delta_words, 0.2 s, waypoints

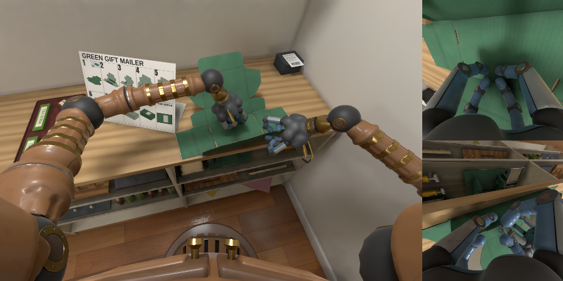R 243 652 433, -54 79 29, -70 -61 37, 12, tips 0 3 177, 34 0 132, 0 34 132, -34 0 131. L 113 680 547, 39 91 12, -42 29 -86, 26, tips 0 22 177, 24 0 179, 0 -24 179, -22 1 178. Base. Head 1 57. Camera 706, 0 84 54, 100 0 0

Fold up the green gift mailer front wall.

R right 33 down 5 away 3 ccw 3 open 2t500498501i500500500m500500500r500500501 L down 11 near 2 tipaway 0 open 22t500521508i500500500m500500500r486504505 B500500500
